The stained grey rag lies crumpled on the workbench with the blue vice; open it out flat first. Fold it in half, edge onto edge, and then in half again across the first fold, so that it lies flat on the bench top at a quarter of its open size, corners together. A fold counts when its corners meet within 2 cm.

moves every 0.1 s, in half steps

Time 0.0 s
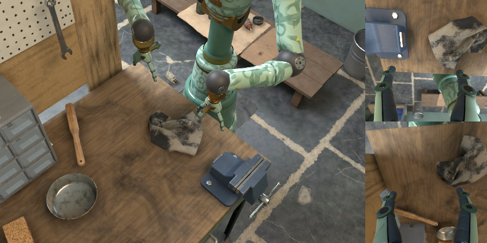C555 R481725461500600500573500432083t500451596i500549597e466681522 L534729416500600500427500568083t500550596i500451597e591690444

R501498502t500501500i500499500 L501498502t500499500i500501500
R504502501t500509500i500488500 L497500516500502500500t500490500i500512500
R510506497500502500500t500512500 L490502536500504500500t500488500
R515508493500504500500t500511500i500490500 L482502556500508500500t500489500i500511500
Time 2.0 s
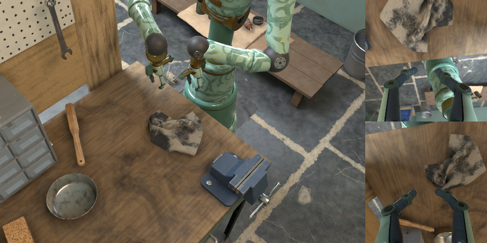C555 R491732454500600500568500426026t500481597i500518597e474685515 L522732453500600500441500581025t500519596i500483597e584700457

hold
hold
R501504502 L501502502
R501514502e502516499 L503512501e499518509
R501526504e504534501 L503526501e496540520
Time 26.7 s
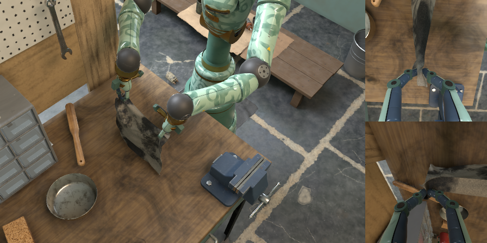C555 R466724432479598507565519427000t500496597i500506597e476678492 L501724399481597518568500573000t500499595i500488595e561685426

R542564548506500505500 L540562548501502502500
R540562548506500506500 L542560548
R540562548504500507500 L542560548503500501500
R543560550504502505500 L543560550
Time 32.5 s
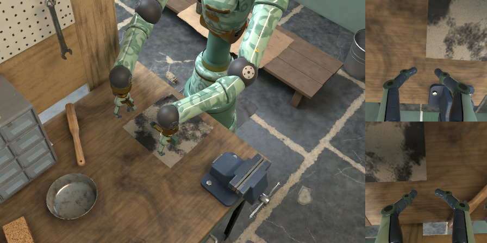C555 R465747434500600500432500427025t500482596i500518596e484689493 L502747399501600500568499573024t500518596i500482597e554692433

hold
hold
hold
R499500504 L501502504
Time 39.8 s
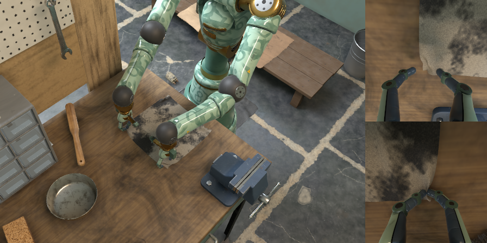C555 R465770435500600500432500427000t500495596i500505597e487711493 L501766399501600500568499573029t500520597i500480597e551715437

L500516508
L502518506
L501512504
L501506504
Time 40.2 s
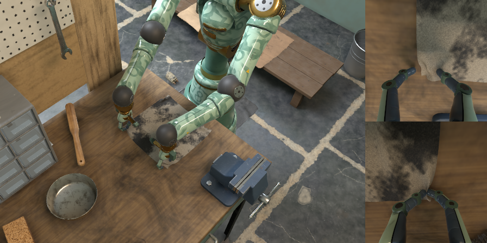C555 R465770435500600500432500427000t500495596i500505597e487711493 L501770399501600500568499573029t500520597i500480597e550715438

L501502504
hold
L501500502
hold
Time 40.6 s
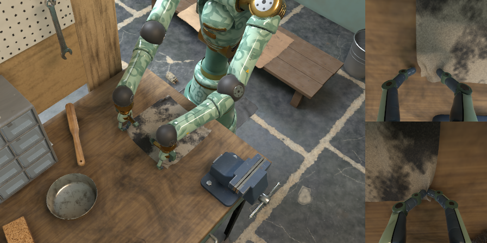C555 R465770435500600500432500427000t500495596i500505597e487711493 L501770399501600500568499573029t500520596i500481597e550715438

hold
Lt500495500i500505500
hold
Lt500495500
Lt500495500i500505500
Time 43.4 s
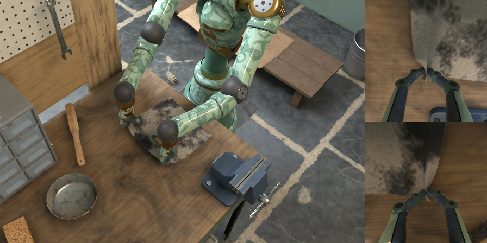C555 R467766436500600500432500427000t500495596i500505597e487715496 L502765401500600500568499573000t500506597i500495598e553717437

R527448525497502497500 L525448526500502500500
R533444532497504497500 L530444528500504500500
R540448540497504497500 L536450535500504500500
R548458546497504497500 L542458541500504500500
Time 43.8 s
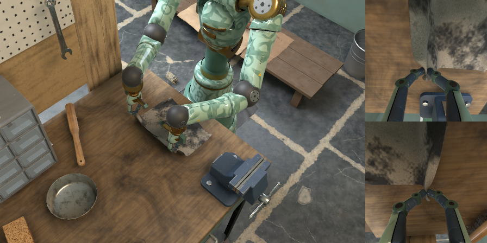C555 R475755443502600497430500429000t500495596i500505597e488723504 L509755407500600500570500571000t500506597i500495598e563720437

R551468549497506497500 L547468544500506500500
R551476549497506497500 L548476546500506500500e557506501
R547484542499504496500 L544482541500504500500e555496494
R538488534499504496500e492510528 L536488535500504500500e546490492
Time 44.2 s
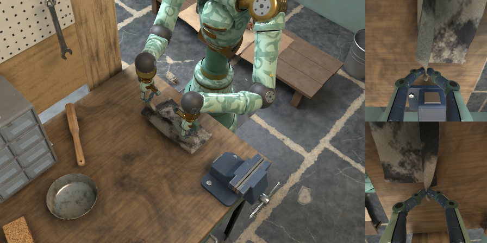C555 R486750452505600495427500431000t500495596i500505597e493730512 L519750416500600500573500569000t500506597i500495598e576721437

R521492521e479500519 L521494521e525492494
R505498511e487498506
R501500504
hold
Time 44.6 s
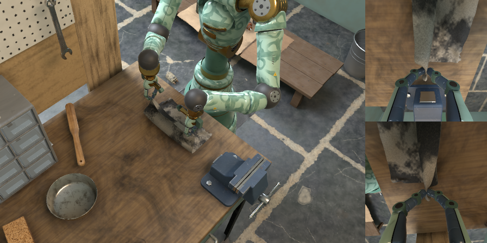C555 R487750454505600495427500432000t500495596i500505597e490730515 L521750417500600500573500568000t500506597i500495598e580720436

hold
hold
R498500501
hold
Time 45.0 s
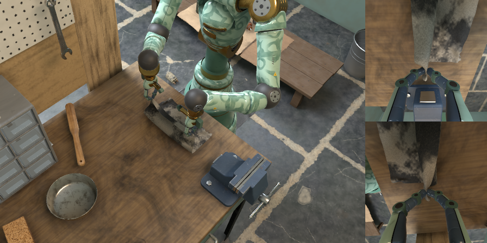C555 R487750454505600495427500432000t500495596i500505597e490730515 L521750417500600500573500568000t500506597i500495598e580720436

hold
R501498502
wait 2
R513510515501500502500 L513510515e516496499
R527524527503500503500 L527522527e536494501
R538534536506500505500 L539532538e547500509
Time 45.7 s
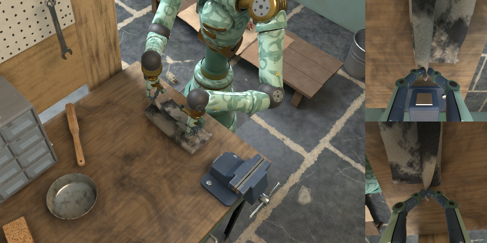C555 R489752455504600496427500432000t500495596i500505597e492732517 L523752419500600500573500568000t500506597i500495598e584720437

R544540541506500506500 L542538541
R545542543504500505500 L544542541
R542544541503500503500 L544544541
R537542537 L539542538
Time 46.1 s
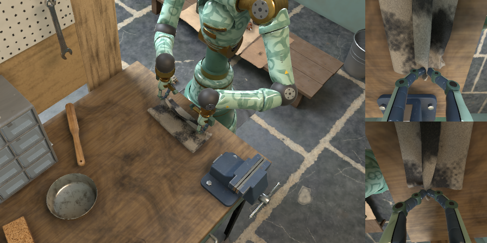C555 R499762464500600500427500432000t500495596i500505597e497736525 L533761428500600500573500568000t500506597i500495598e595721441

R533538532 L531538532
R524532524 L522530524
R516522518 L516522518
R507510510 L509512510
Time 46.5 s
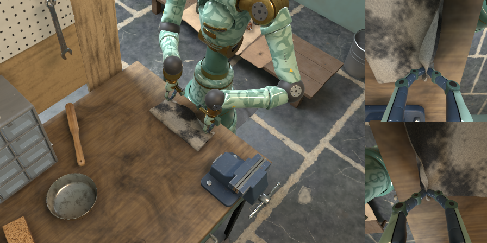C555 R505769469500600500427500432000t500495596i500505597e501738531 L539768433500600500573500568000t500506597i500495598e601721445

R502502506
hold
R501500502
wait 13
R499498503t500517490i500475484 L499496503t500481489i500525482
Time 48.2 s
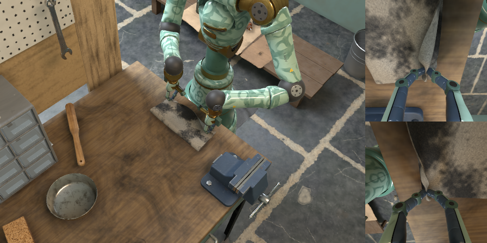C555 R505769470500600500427500432000t500495596i500505597e501738532 L539769433500600500573500568000t500506597i500495598e601721445

R499496503t500508495i500485491 Lt500490494i500516490
R501494504t500494499i500503498 L501496504t500505499i500497498
R504494507t500484500i500515500 L504494507t500515499i500485499
R509496510t500483500i500518500 L510494513t500517500i500482500
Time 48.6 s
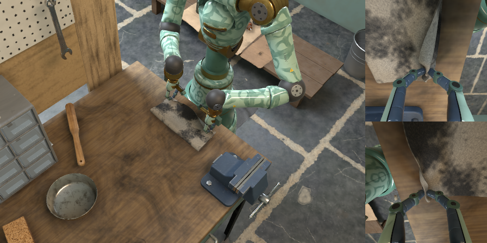C555 R506768470500600500427500432007t500490596i500508596e501738532 L539768434500600500573500568007t500510596i500493596e601721445

R512496513i500515501 L516496518i500485500
R514494517t500496500i500507500 L521498521t500505500i500493500
R516490518i500502500 L522494523i500498500
R517480520 L522480523t500499500
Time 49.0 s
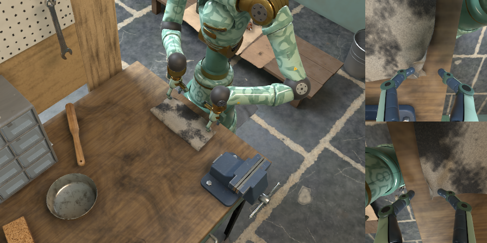C555 R508768472500600500427500432033t500478596i500522597e503739534 L543768437500600500573500568033t500523596i500479597e606719446

R514470525 L519466519500496500500
R496470533500494500500 L507466508500478500500
R475476541500486500500 L497474497500456500500
R458482547500480500500 L488480489500444500500
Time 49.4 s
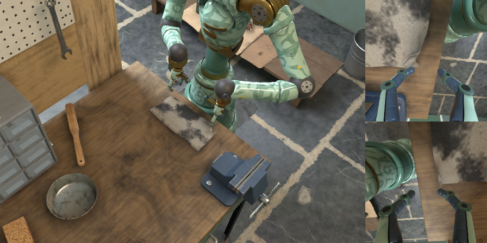C555 R508762479500600500430500428032t500478596i500522597e501739539 L545762439500600500561500579032t500522596i500478597e608718446

R450486549500480500500 L485484486500438500500
R451488551500480500500 L484488482499436498500
R451488551500480500500e440476550 L484488482499436498500
R450488549500478500500e424462551 L482488483500436500500
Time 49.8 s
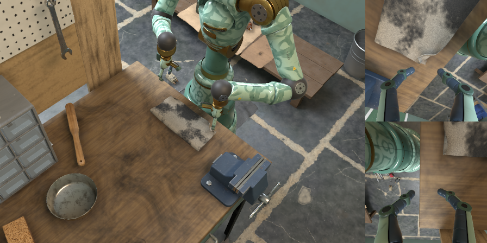C555 R499759488500600500440500420032t500478596i500522597e491735549 L542759435501600500524500597032t500522596i500478597e603723448

R450486549500478500500e420452552 L481488481498436501500e477506493
R450488549500480500500e422444553 L484488482498436501500e482492476
R450488549500480500500e435442554 L484488482500436500500e483490474
R452488548500480500500 L483488480500436500500e479494479
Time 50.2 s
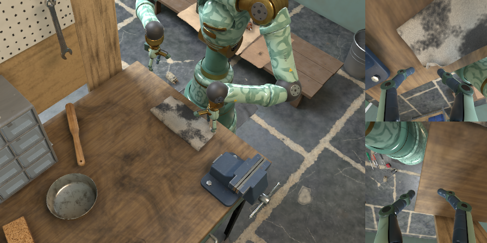C555 R488757499500600500454500411032t500478596i500522597e475724561 L538757431500600500476500597032t500522596i500478597e598723445

R454488548500480500500 L483488480500438500500e481490479
R459488542500482500500 L486488483500444500500e486486475
R465490534500486500500 L490490487500456500500e488490481
R481494520500492500500 L494494494500474500500
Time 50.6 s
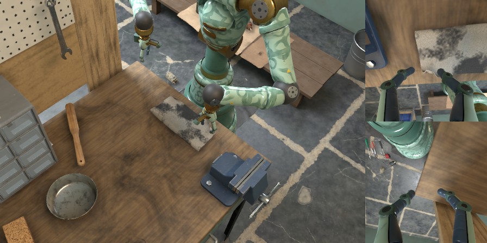C555 R477754509500600500468500405032t500478596i500522597e469713572 L535754427500600500435500576032t500522596i500478597e595721441

R494498508
hold
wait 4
R503500501
hold
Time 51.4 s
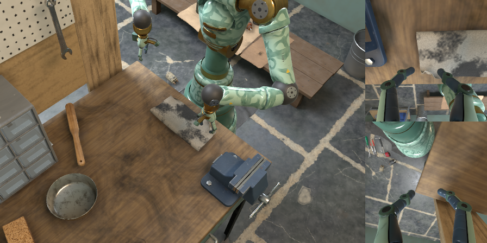C555 R477754510500600500469500405032t500478596i500522597e469712572 L534754427501600500432500573032t500522596i500478597e595721441

hold
hold
L503510501t500495500i500505500
L505524503
L506530505t500495500i500505500
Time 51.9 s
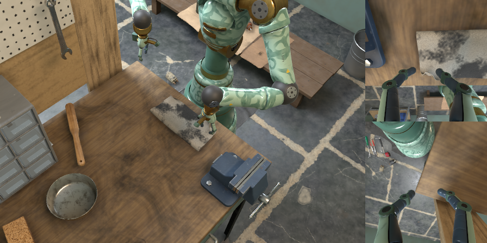C555 R477754510500600500469500405032t500478596i500522597e469712572 L535757427501600500432500573026t500518596i500481597e595721442

L506532506t500495500i500505500
L507532508t500495500i500505500
L507530508t500495500i500505500
L507528508t500495500i500505500
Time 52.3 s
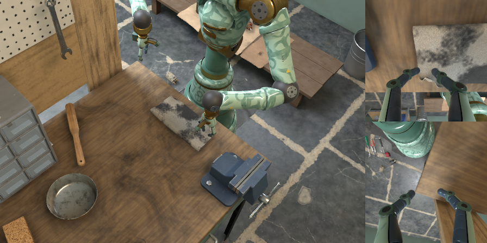C555 R477754510500600500469500405032t500478596i500522597e469712572 L536763428501600501432500573016t500513596i500486597e596723444

L507522508t500495500i500505500
L509516510t500495500i500505500
L512510511t500495500i500505500
L513504515t500495500i500505500
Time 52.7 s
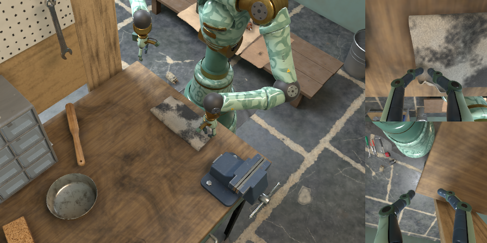C555 R477754510500600500469500405032t500478596i500522597e469712572 L537768429501600500432500573005t500507596i500491597e598723446

L515500516t500495500i500506500
L516500518t500499499i500503499
L516500518t500494497i500509496
L515502516t500488494i500518490
